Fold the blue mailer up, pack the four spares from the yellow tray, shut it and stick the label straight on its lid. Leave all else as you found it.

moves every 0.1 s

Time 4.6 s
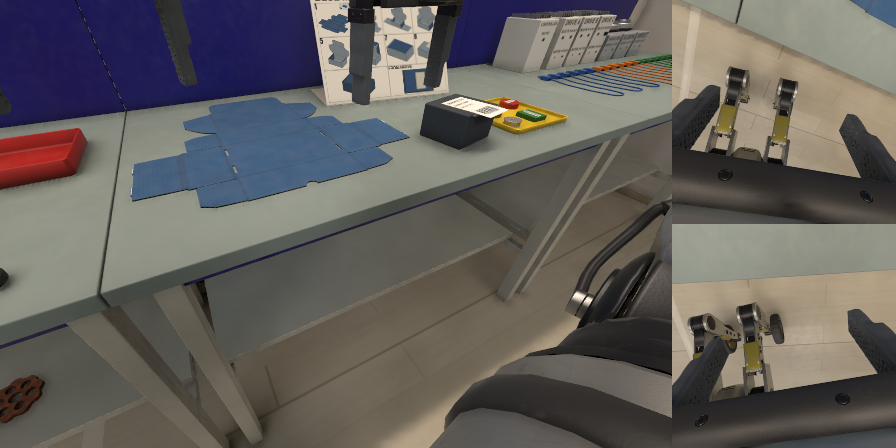C539 R519523342500600500580500560110e580484309 L456515309500600500580500560110e423492253 E463540

hold
R500499500 L500499500
R500495500e500495500 L500495500e500495500
R500490500e500490500 L500491500e500490500
R500486500e500486500 L500486500e499486500
R500483500e500482500 L500483500e499482500
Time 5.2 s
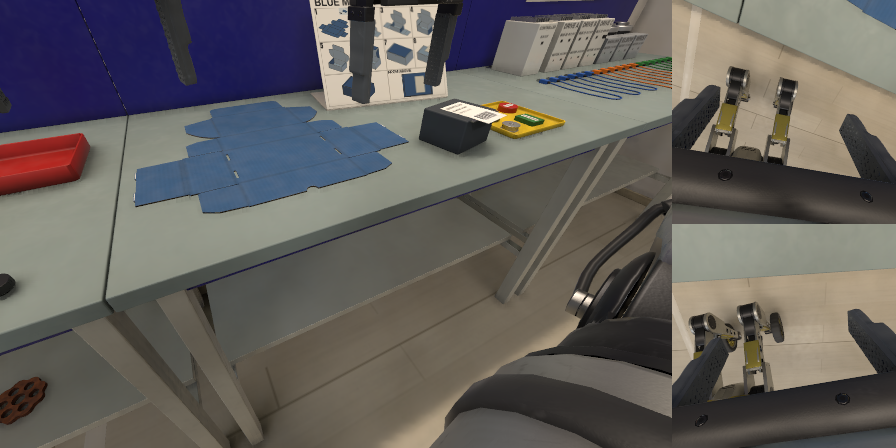C539 R519523342500600500580500560110e580484308 L456514309500600500580500560110e423492253 E463540

R500479500e500479500 L500479500e500479500
R500475500e499478499 L500475500e502477500
R500475500e499478499 L500474500e503477500
R500478500e500479500 L500478500e501479500
R500479500e500479500 L500479500e500479500
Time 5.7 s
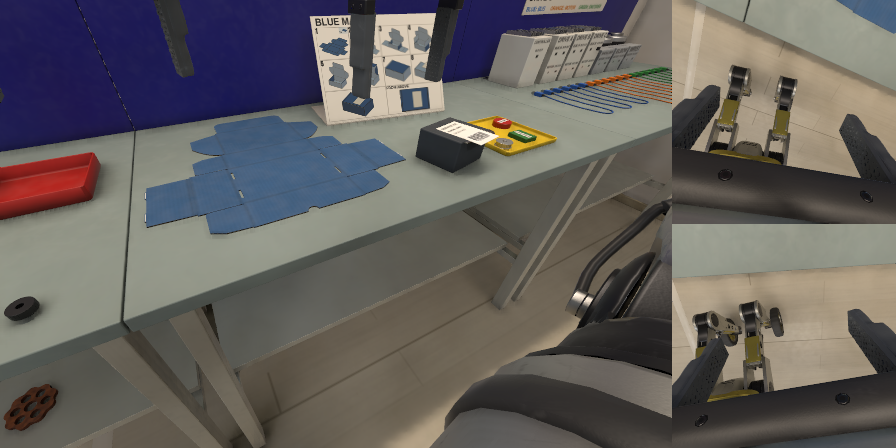C539 R519522342500600500580500560110e580483308 L456513309500600500580500560110e423490253 E463540

R500479500e500479500 L500479500e500479500
R500480500e500480500 L500480500e500480500
R500480500e500480500 L500480500e500480500
R500481500e500480500 L500481500e500480500
R500480500e500480500 L500480500e500480500
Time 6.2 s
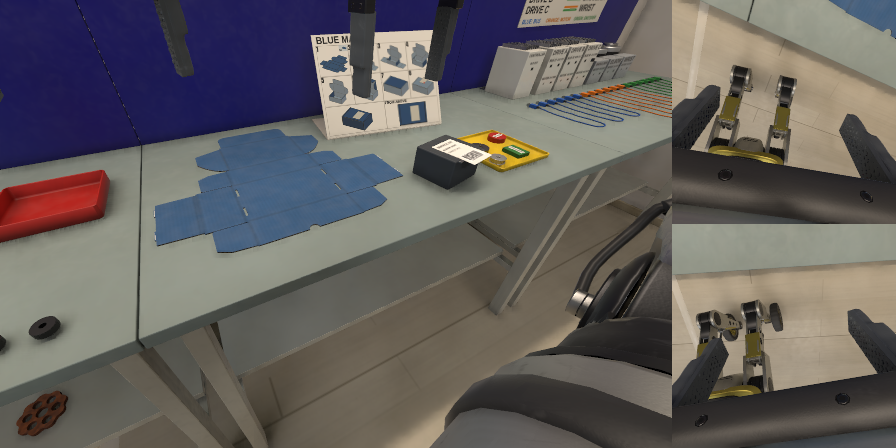C539 R519522342500600500580500560110e580484308 L456513309500600500580500560110e423491253 E463540

R500480500e500480500 L500480500e500480500
R500481500e500480500 L500481500e500480500
R500481500e500480500 L500480500e500480500
R500481500e500480500 L500480500e500480500
R500480500e500480500 L500480500e500480500
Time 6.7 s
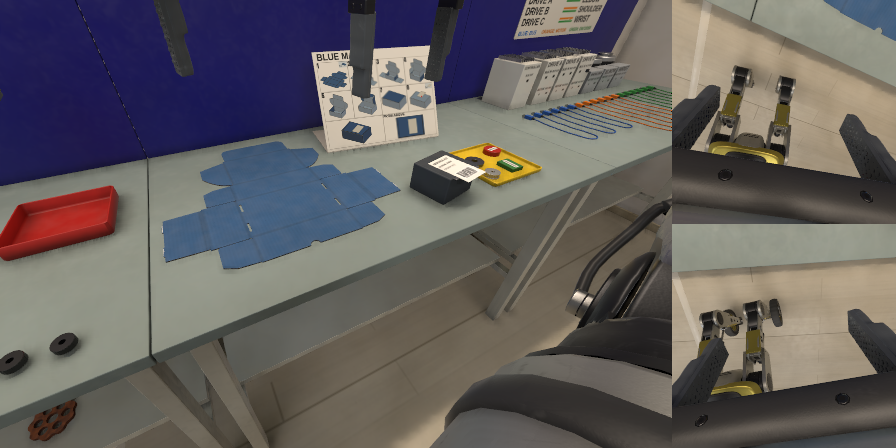C539 R519522342500600500580500560110e580484308 L456513309500600500580500560110e424491253 E463540

R500479500e500480500 L500480500e500480500
R500479500e500480500 L500479500e500480500
R500481500e500480500 L500480500e500480500
R500482500e500481500 L500482500e500481500
R500482500e500482500 L500482500e499482500
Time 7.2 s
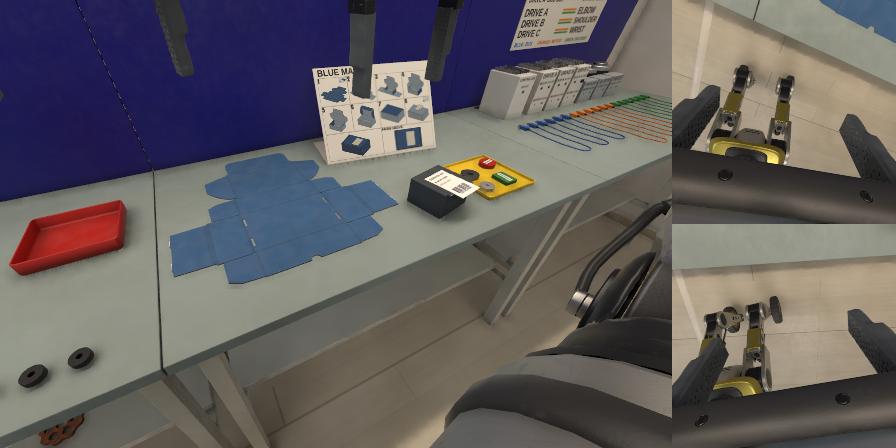C539 R519522342500600500580500560110e580484308 L456513309500600500580500560110e424491253 E463539

R500481500e500481500 L500482500e500482500
R500481500e500481500 L500481500e500481500
R500481500e500481500 L500481500e500481500
R500482500e501481501 L500481500e500481500
R500485500e501482501 L500484500e498482500
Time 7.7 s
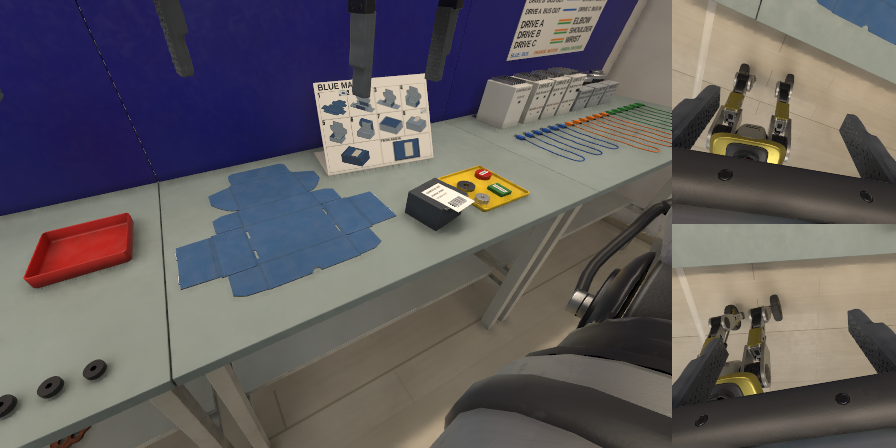C539 R519522342500600500580500560110e580484308 L456513309500600500580500560110e423491253 E463540

R500489500e502485501 L500489500e496485500
R500493500e501491501 L500494500e498492500
hold
hold
hold
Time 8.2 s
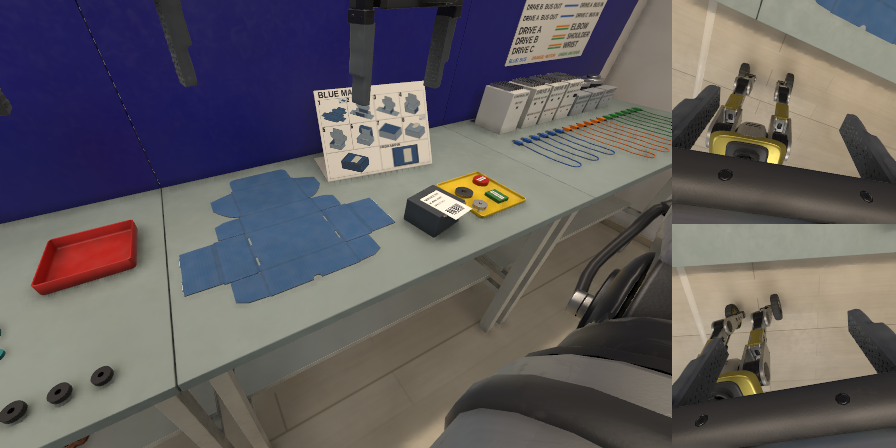C539 R519523342500600500580500560110e580484309 L456515309500600500580500560110e422492253 E463540

L500499500
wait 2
L501500501500500499500
L503501501501499497500
L506501502501498495500
L509501503502497493500e496500499
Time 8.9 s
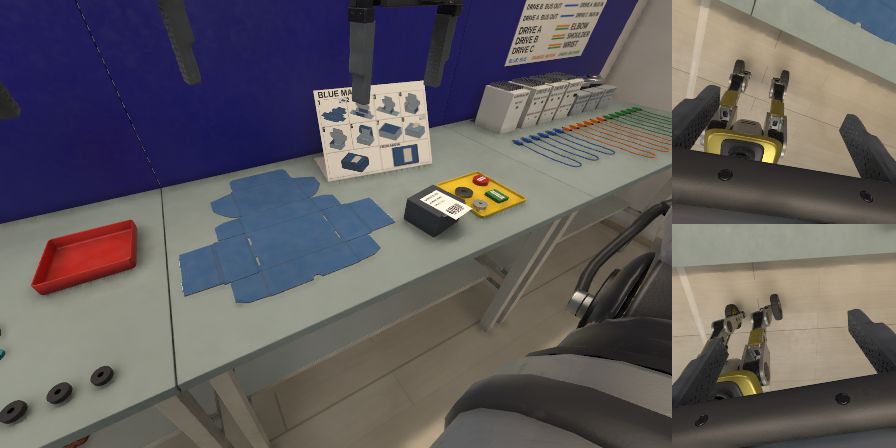C539 R519523342500600500580500560110e580484309 L457515309504600501579496561110e422493253 E463540

L514501504502496491500e496500498
L516501504502494488500e494502498
L519500505502493485500e491505497
L521498505502492482500e490505497
L524495505501490480500e489506497
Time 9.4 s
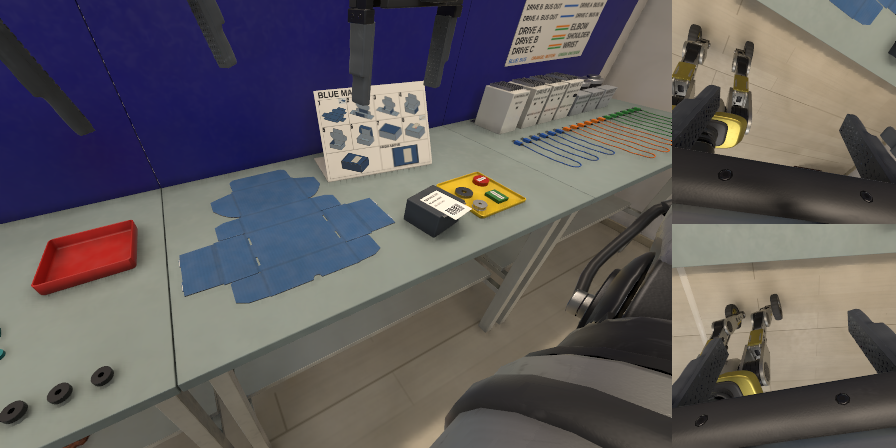C539 R519523342500600500580500560110e580484309 L467515312528596507568475569110e418494252 E463539

L526492504499489478500e489507497
L528487504498488475500e487507495
L528483503496486472500e486508495
L526477503493484470500e485509494
L523471504490484467500e485510494
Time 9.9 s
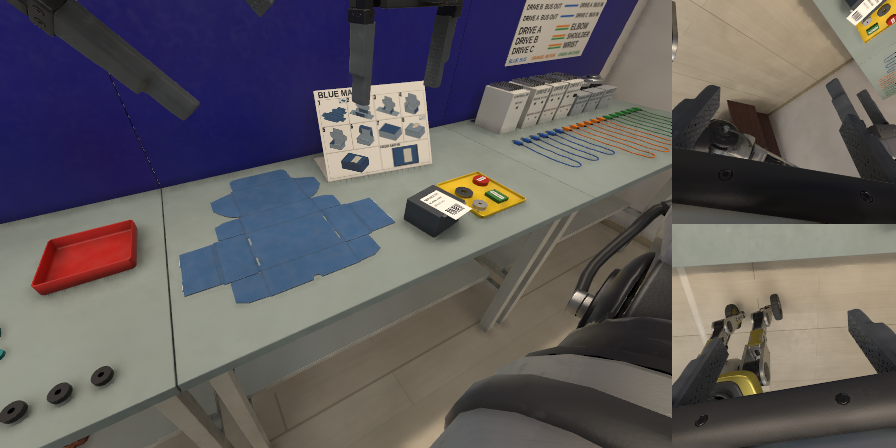C539 R519523342500600500580500560110e580484309 L482507314568572514530456585110e411498250 E463540

L519466505487483465500e485510493
L513461506483482464500e485511493
L506458508480482462500e484512492
L498456510477483460500e484512491
L488457513474483459500e484513491
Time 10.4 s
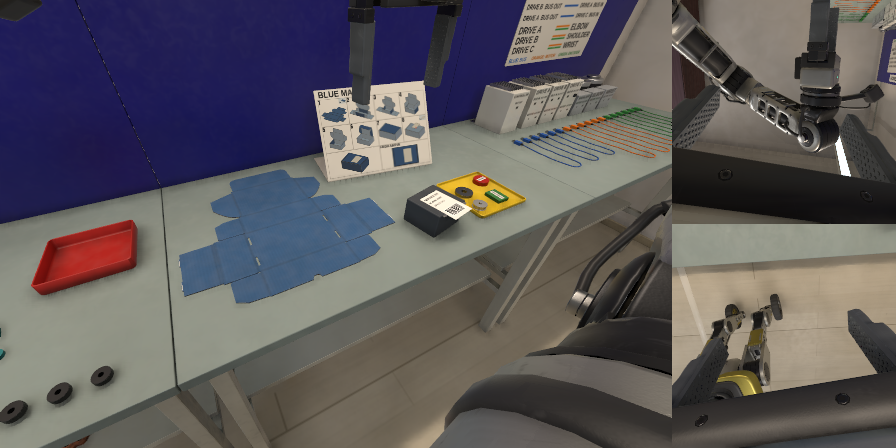C539 R519523342500600500580500560110e580484309 L487485318594519527475488596110e403504245 E463540

L478459517471484458500e484514490
L469464521468485456500e485514489
L460471524466486455500e485515488
L451482526465487454500e485515487
L445493527464487454500
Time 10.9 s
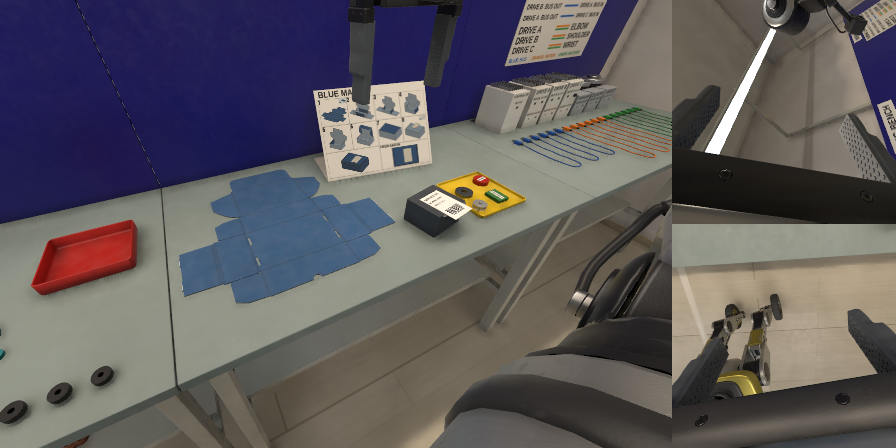C539 R519523342500600500580500560110e580484308 L468468330576470558475569568110e394511239 E463540

L441507527464488454500
L440521525464488453500
L440535521463487454500
L443547515463487455500
L447557508464486456500e490512484
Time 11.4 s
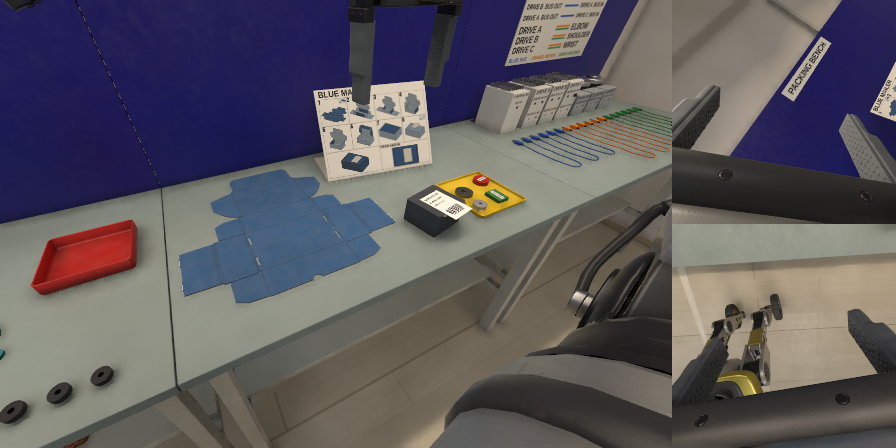C539 R519523342500600500580500560110e580484309 L436483342530477593544589508110e388519230 E463540

L453566500465485457500e491511484
L460572491465483460500
L465576482465482463500
L469577474466481466500
L474576466468480470500
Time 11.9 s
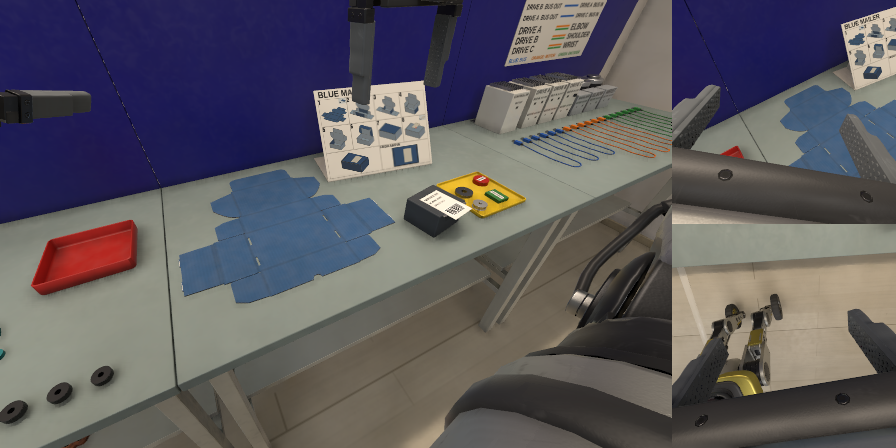C539 R519523342500600500580500560110e580484309 L414522335499532595595530490110e383526221 E463540

L480571459469481474500
L486565454469481477500
L491558450470482480500
L488553448471482484500e497511485
L481548447473483489500e497514483
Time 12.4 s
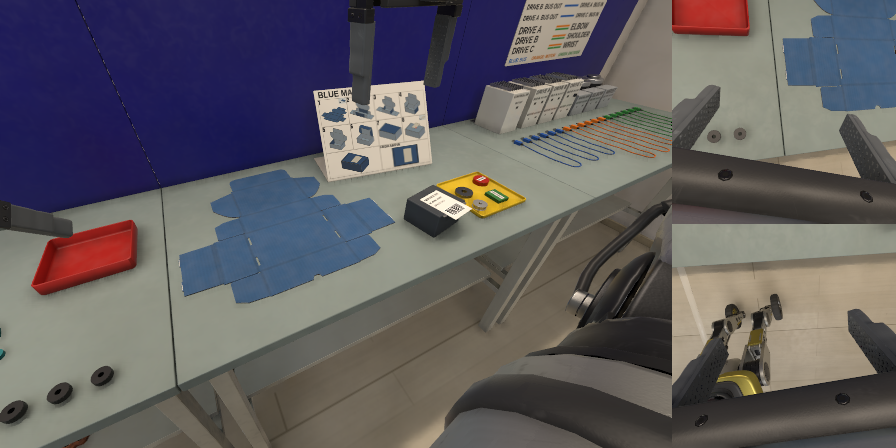C539 R519524342500600500580500560110e580484309 L406558308495580560597490522110e380532212 E463540

L480543448475484491500e498512484
L483536450477486493500e498510483
L486529453479488494500e499508485
L490522457481490495500e500508488
L493517462483491496500e500507490
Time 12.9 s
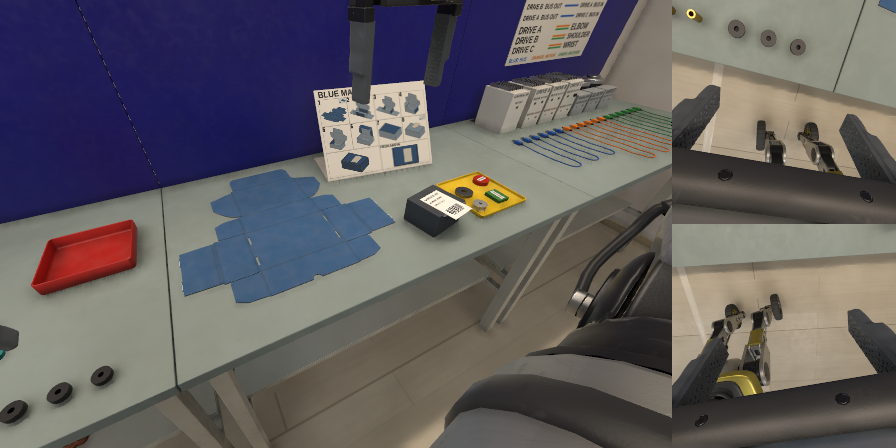C539 R519523342500600500580500560110e580484309 L398575283496597524587491548110e379538202 E463540

L494514467486493497500
L496510473489495498500
L497506479491496499500
L498504486494497499500
L499503493497498499500
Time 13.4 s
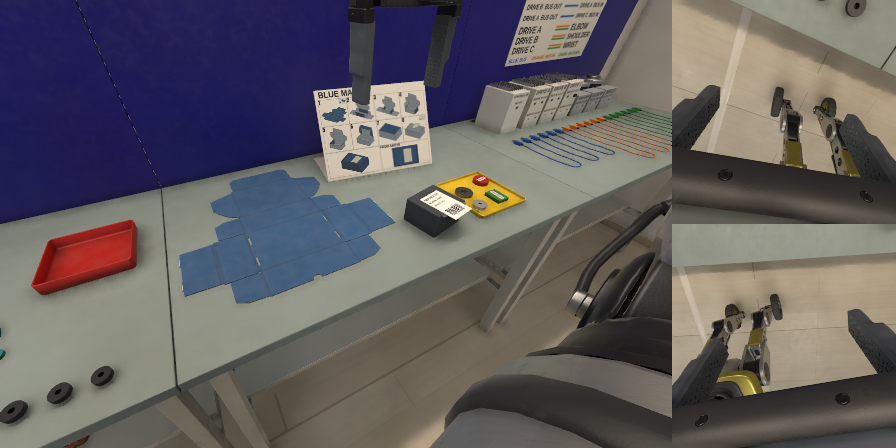C539 R519523342500600500580500560110e580484309 L396581268499600502581500559110e379539198 E463540

hold
L500500500
hold
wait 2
R499500499499501501500
R497501497498503503500
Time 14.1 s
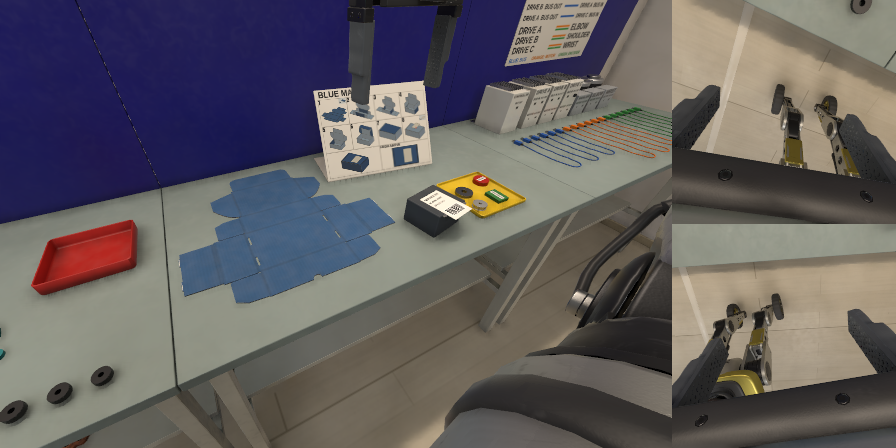C539 R518523342499600499581501559110e580484309 L396581267500600500580500560110e379539197 E463540

R495502496497505506500
R492502495496507508500
R490501493494510510500e507504498
R487500490492512512500e509505497
R485498489490514514500e511509498
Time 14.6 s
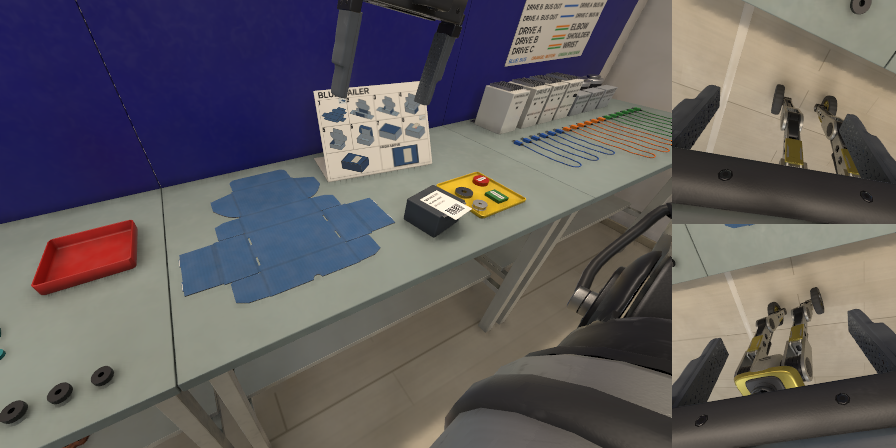C539 R513524338480597490588523542110e584487308 L396581267500600500580500560110e380539197 E463540

R483496488487516516500e512511499
R481493487484517518500e514513499
R479489486481519519500e514514499
R478484486477521519500e514516499
R478478487473522519500e514519500
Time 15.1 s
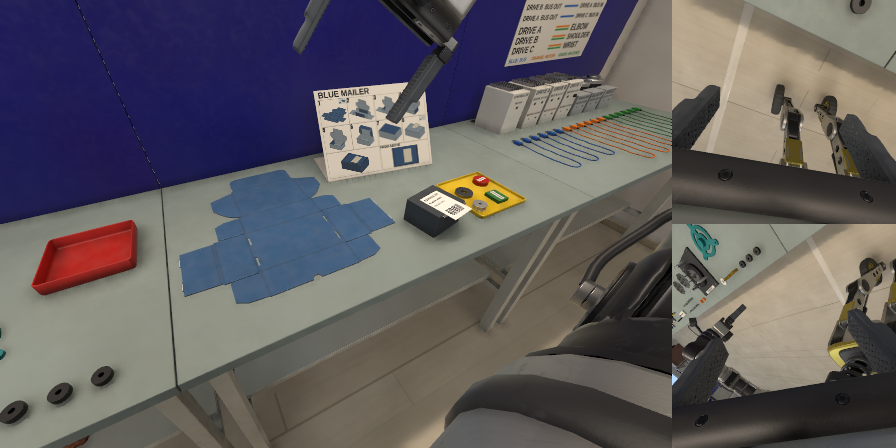C539 R501518330442576472580559494110e591494308 L396581267500600500580500560110e379539197 E463540

R479473488469522520500e514521500
R480467490464522520500e514522500
R483461494459520519500e512523501
R488458498454518519500e511526502
R492456504449515518500
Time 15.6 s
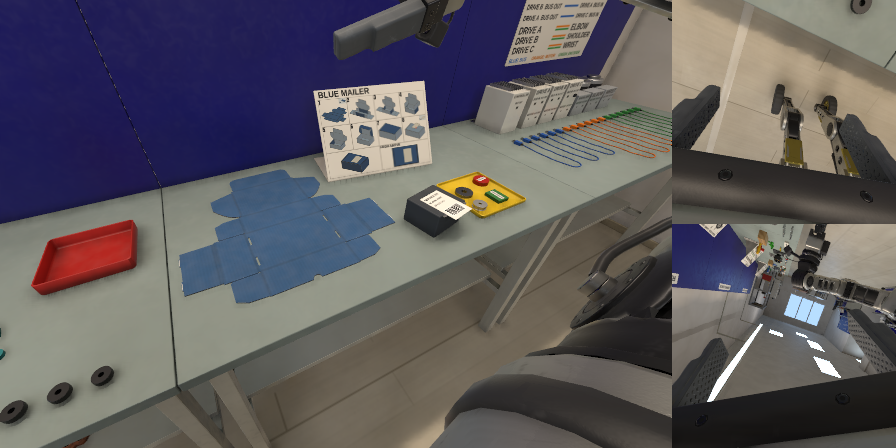C539 R492497327409521463542547422110e598506308 L396581267500600500580500560110e380539197 E463540

R497454510444512517500
R502456516440508516500
R506460522437502515500e504531505
R508467528434497515500e501530506
R508476532432492514500e499531508
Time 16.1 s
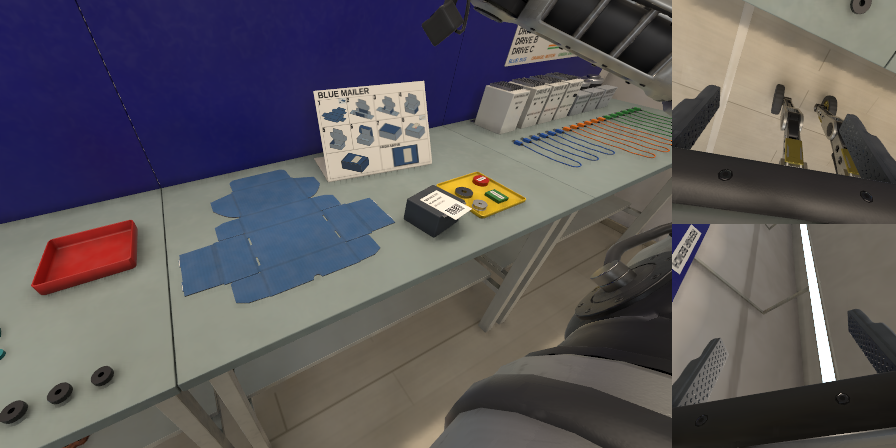C539 R494477337409464481534459415110e601523311 L396581267500600500580500560110e379539197 E463540

R506486535431487513500e495532510
R501498537430483512500e491531511
R493510537429479510500e490530511
R484524533429477508500
R473537527429476505500
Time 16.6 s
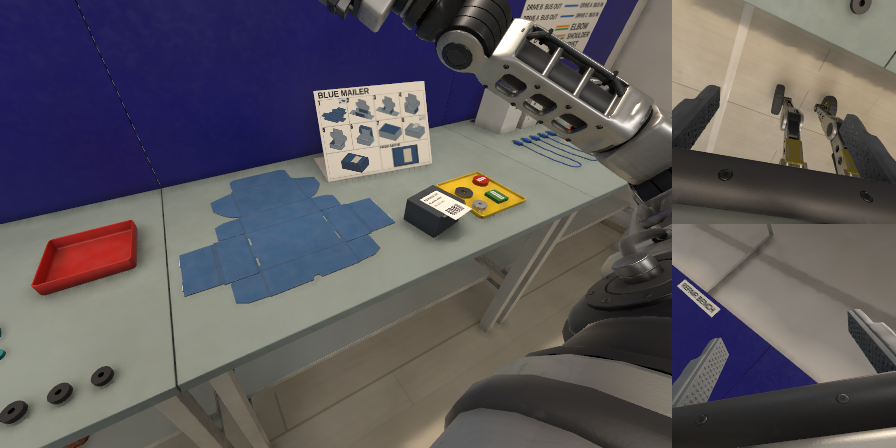C539 R490481358418448523556430543110e596539316 L396581267500600500580500560110e379539197 E463540

R464550520431477501500
R459559510436481495500e479520514
R458566501444485488500e480513513
R463569495452489483500e482507512
R469572491459493479500e484504511
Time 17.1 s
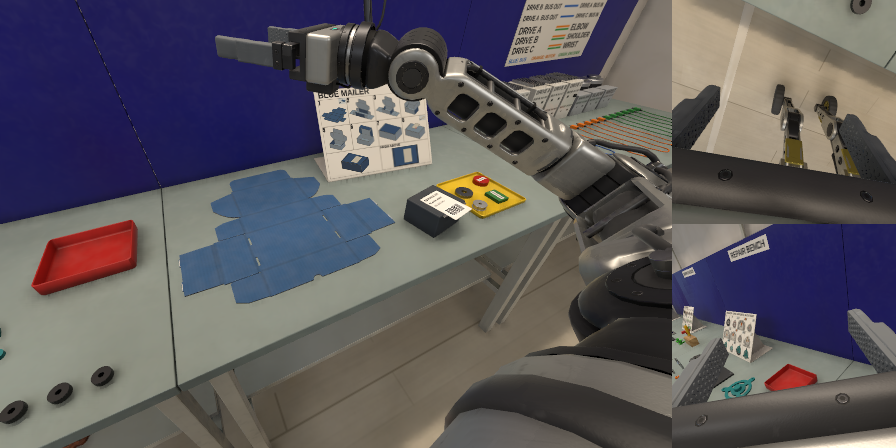C539 R471512360405492531531501595110e584548324 L396581267500600500580500560110e379539197 E463539

R477572488466497476500e483499511
R486569486471499474500e485498510
R494565484474500473500e484497510
R501561483478502473500e485496509
R508556483481503473500e486495508
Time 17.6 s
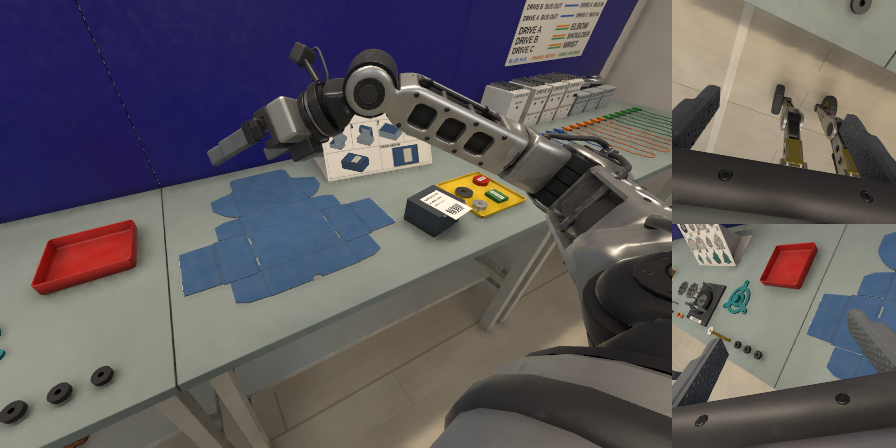C539 R464552351419556517543537583110e576547329 L396581267500600500580500560110e379539197 E463540

R514550483483503473500e486494508
R517543484486504474500e487495507
R520537485488504475500e486493507
R523531486490504476500e488493506
R524525489493505477500e490495505
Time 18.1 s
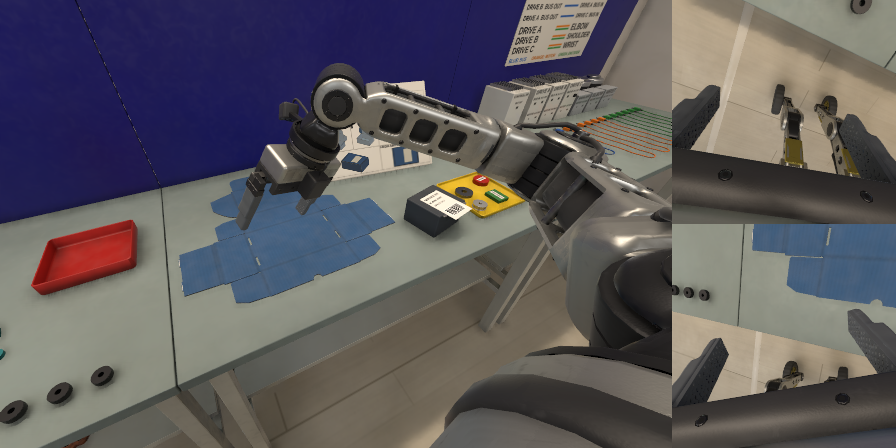C539 R474572343452588505564531571110e569544333 L396581267500600500580500560110e379539197 E463540

R524520491495505479500e489492505
R523516492496504480500e490492505
R522511494496504482500e491494504
R520508495497504485500e492494503
R517506496499503487500
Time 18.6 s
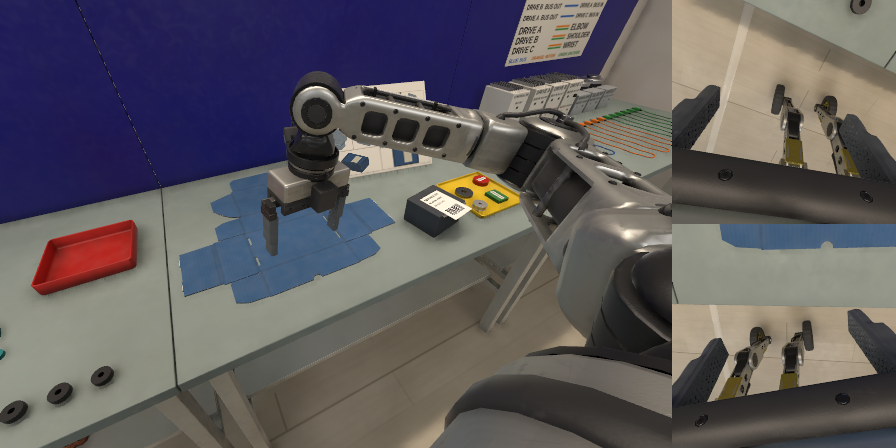C539 R487580339488599500578509562110e565540335 L396581267500600500580500560110e379539197 E463540

R514503498500503489500
R511502499499502492500
R508501499499501494500
R505501499
hold
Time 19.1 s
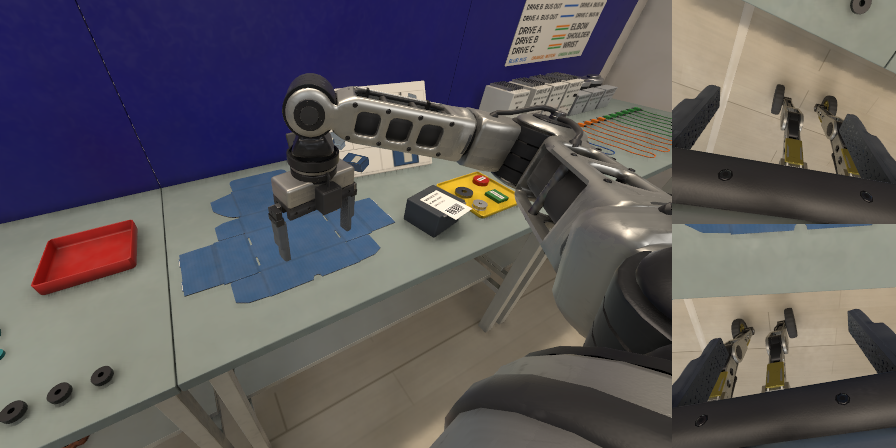C539 R492581339500600500580500560110e563540336 L396581267500600500580500560110e379539197 E463540

R501500500500500499500
R500500500
hold
hold
B500500497
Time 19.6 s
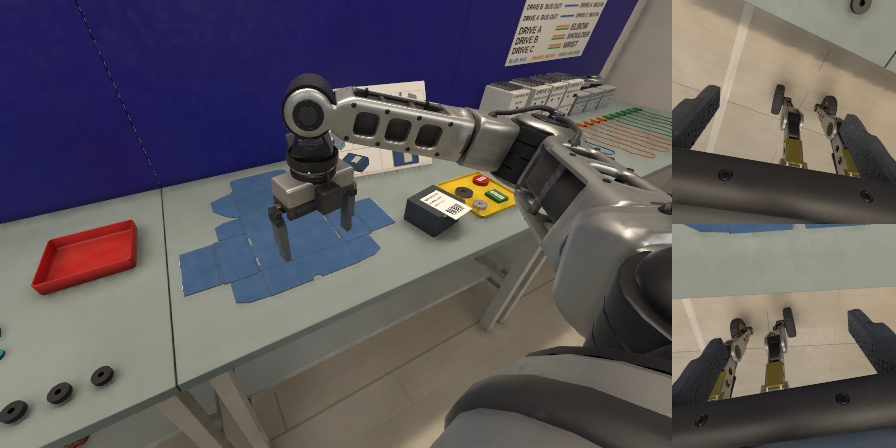C539 R492581339501600500580499560110e562540336 L396581267500600500580500560110e379539197 E463540

B500500490
B500500482
B500500474
R501500500 B500500467
B500500459
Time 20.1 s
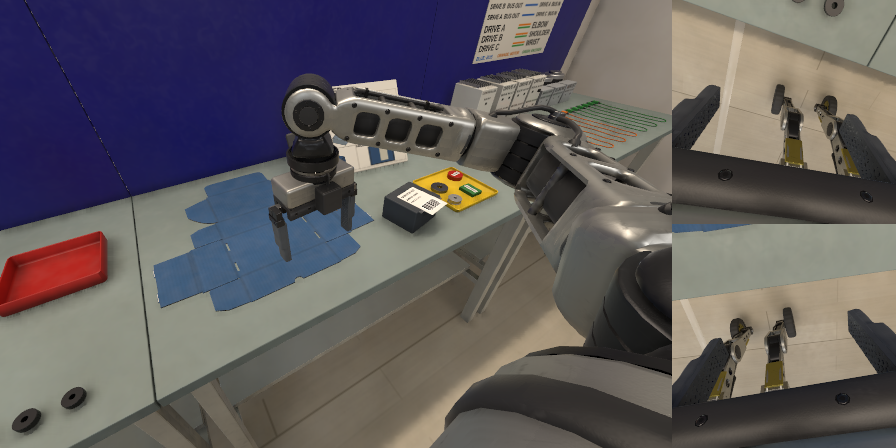C539 R492581339501600500580499560110e561540337 L396581267500600500580500560110e380539195 E463540

B500500452
L501500501 B500500446
B500500441
R501500500500501500500 B500500436
B500500431
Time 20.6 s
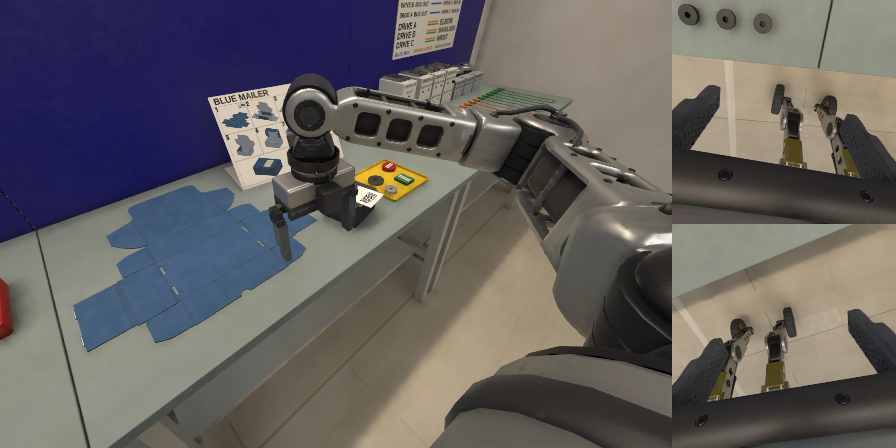C539 R492581338501600500580500559110e560540337 L396581267500600500580500560110e380539194 E463540

B500500426
B500500423
B500500421
B500500420
B500500419
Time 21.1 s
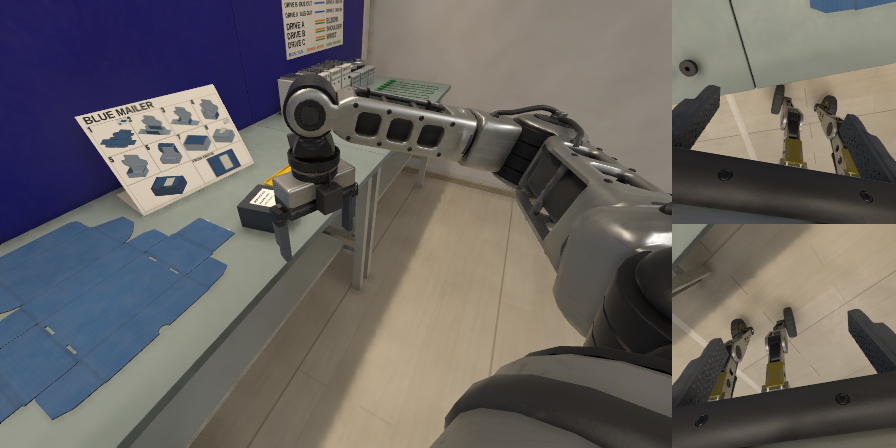C539 R492581338501600500580500559110e559540337 L396581267500600500580500560110e380539194 E463540

B500500419
B500500420
B500500422
B500500424
B500500427
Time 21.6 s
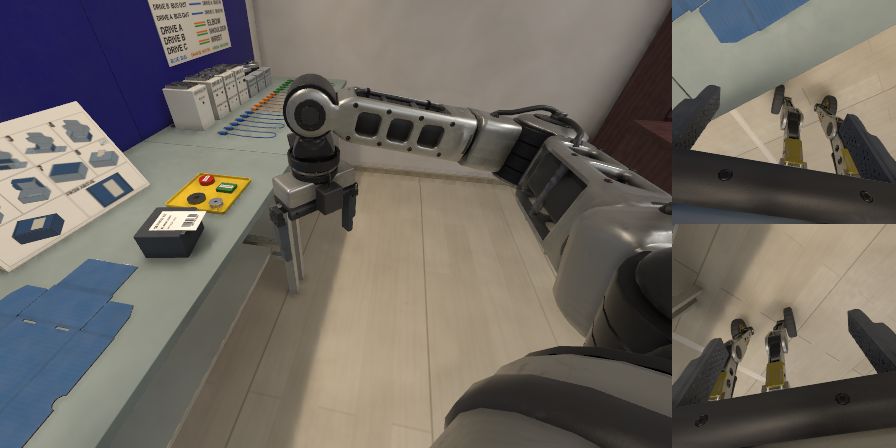C539 R492581338501600500580500559110e560540337 L396581267500600500580500560110e380539194 E463540

B500500431
B500500436
B500500441
B500500447
B500500454
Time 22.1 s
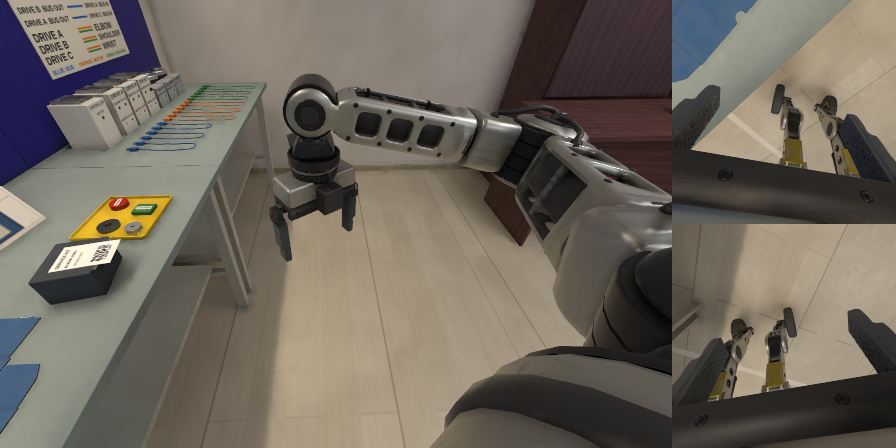C539 R492581338501600500580500559110e561540336 L396581267500600500580500560110e380539195 E463540

R499500500 B500500461
B500500468
B500500475
L499500499 B500500483
R499500500500499500500 B500500491
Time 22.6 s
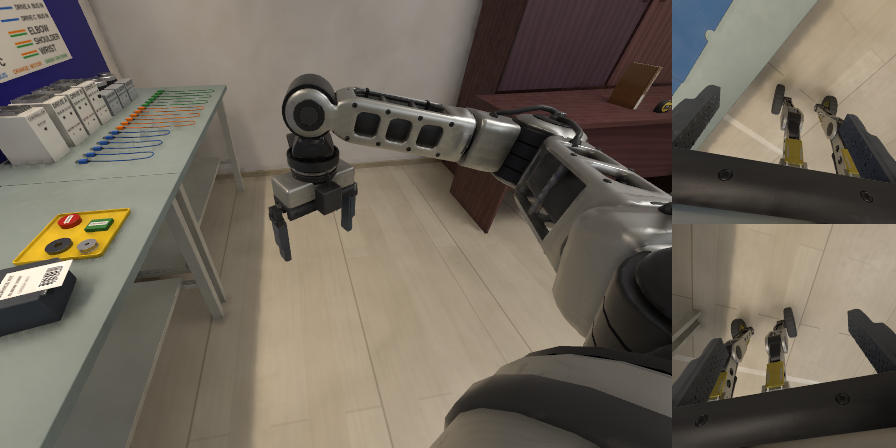C539 R492581338501600500580500560110e562540336 L396581267500600500580500560110e379539197 E463540

B503500498
B513500500
B527500500
R499501502500500500500 B540500500
B550500500
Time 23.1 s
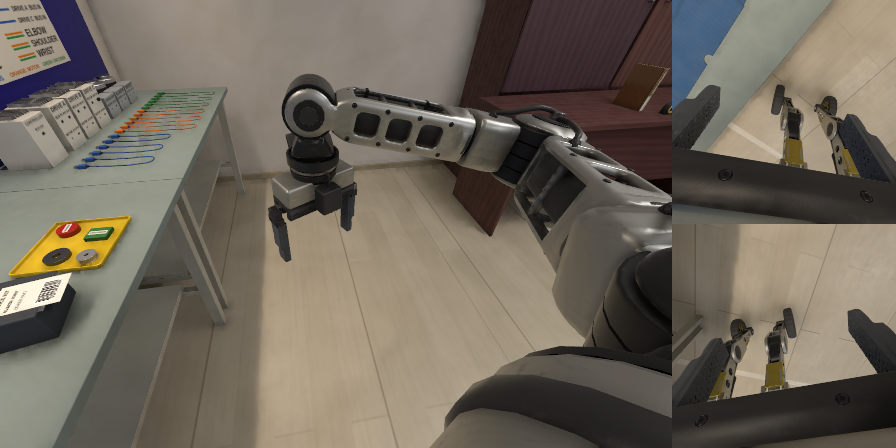C539 R492581339500600500580500560110e564540333 L396581267500600500580500560110e381539195 E463539

B557500500
B560500500
B559500500
B555500500
R500500499 B548500500
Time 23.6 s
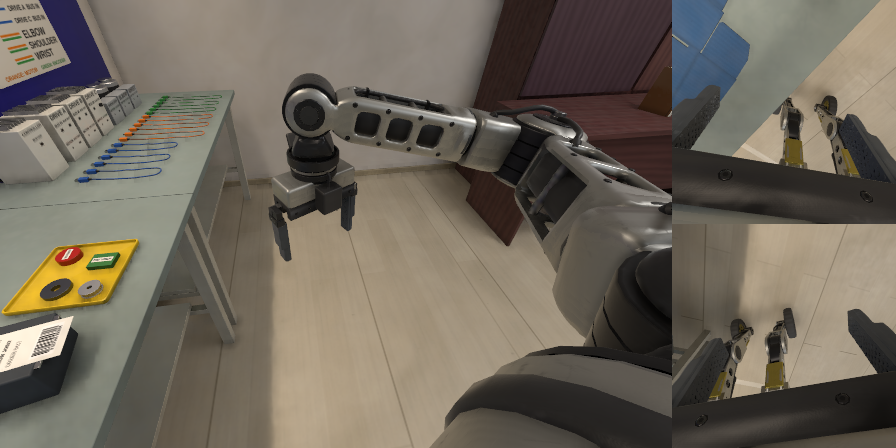C539 R492581338500600500580500560110e565540333 L396581267500600500580500560110e381539195 E463540

B537500500
B525500499
B511500500
B501500504
B498500511
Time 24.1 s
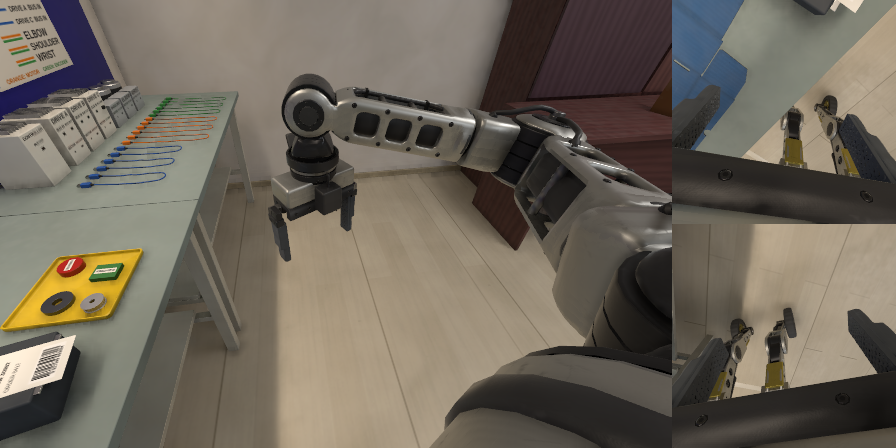C539 R492581338500600500580500560110e563540336 L396581267500600500580500560110e379539198 E463540

B499500520
L499500500 B501500529
B501500537
L500500499 B501500545
R499500499 L500500499 B500500552
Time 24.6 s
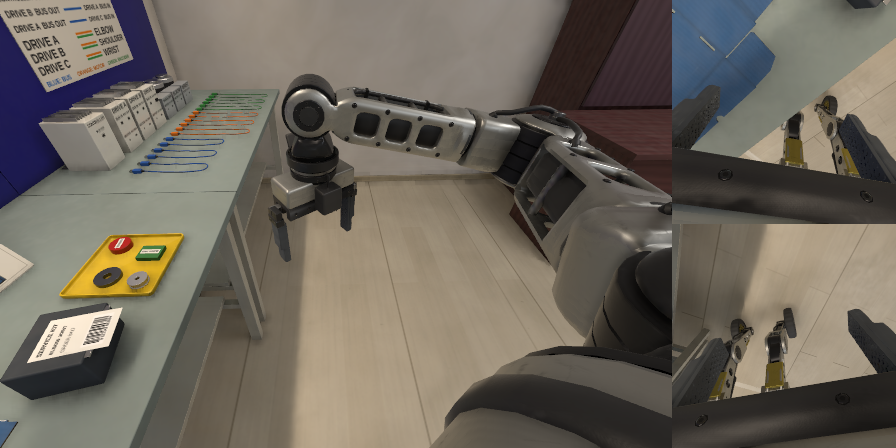C539 R492581338500600500580500560110e565540334 L396581266500600500580500560110e379539200 E463540

B500500559
B500500565
B500500570
L500500499 B500500574
B500500577
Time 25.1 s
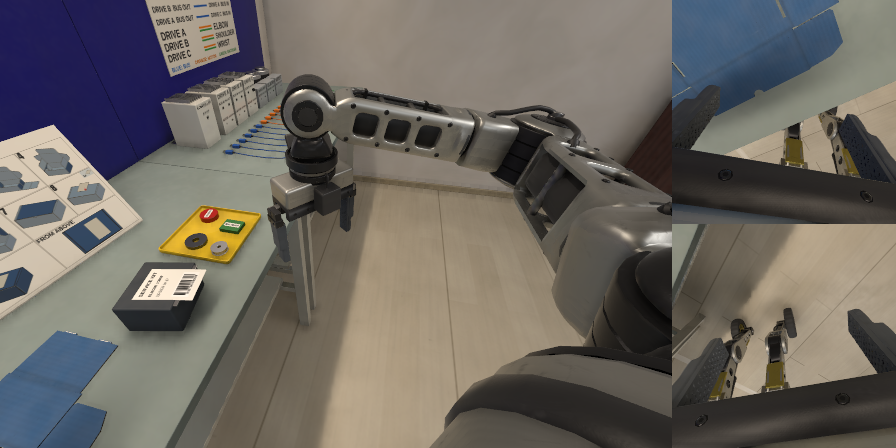C539 R492581338500600500580500560110e566540334 L396581266500600500580500560110e379539201 E463540

B500500578
B500500579
B500500580
B500500579
B500500576
